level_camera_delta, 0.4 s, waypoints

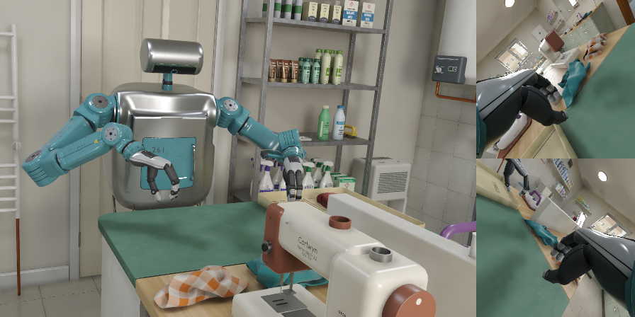R -170 413 1344, 30 94 -16, 83 -34 -44, 35, tips 15 22 124, 21 72 126, 4 72 126. L 195 431 1459, 5 94 -33, -11 33 94, 33, tips 15 -23 124, 21 -70 125, 4 -71 125. Base. Camera 1417, 2 21 98, 100 -7 0

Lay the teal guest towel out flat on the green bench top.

R500500500500500500499t500500500i500501500m500500500 L511526457507508498487t500494500i500504499m500501500 B500500500
